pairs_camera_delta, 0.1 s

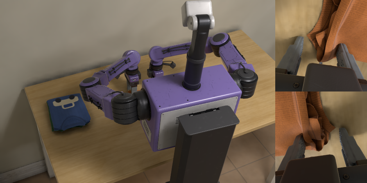R 97 -27 2093, 0 78 62, -31 -59 74, 64. L -30 -2 2061, 1 79 62, 31 59 -75, 62. Base. Camera 1466, 3 -71 -70

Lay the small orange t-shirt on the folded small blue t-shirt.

R: position x=+0 y=+4 z=+2 rotation rx=-0.2 ry=+0.1 rz=-0.1 grip=-2 | L: position x=+0 y=+5 z=+2 rotation rx=-0.3 ry=+0.2 rz=-0.2 grip=-3
